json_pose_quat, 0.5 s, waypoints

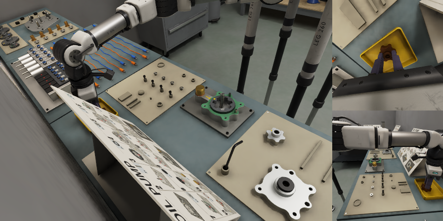R 913 -86 29, 0 -1 -100, 17 98 -1, 24. Base. Camera 923 521 527, -28 -65 -71, -85 51 -13
{"arm": {"position": [0.913, -0.086, 0.029], "rotation": [0.001, -0.087, -0.996, 0.003], "gripper": 0.024}, "base": [0.000, 0.000, 0.000]}

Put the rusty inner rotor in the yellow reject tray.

{"arm": {"position": [0.913, -0.086, 0.028], "rotation": [0.001, -0.087, -0.996, 0.004], "gripper": 0.036}}
